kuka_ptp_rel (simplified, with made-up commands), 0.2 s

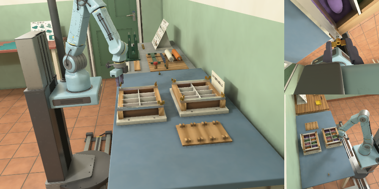R joints 35 17 2 136 -10 31 -12, 338 -185 105, -1 0 -100, -47 -88 0, 33. Torso joints 531. Base. Camera 404 -1569 603, 3 92 -39, 100 -6 -7

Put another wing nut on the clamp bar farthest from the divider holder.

PTP_REL {A1 -0.13, A2 0.95, A3 -0.07, A4 0.13, A5 0.25, A6 -1.25, A7 0.46}
GRIP(0.0)
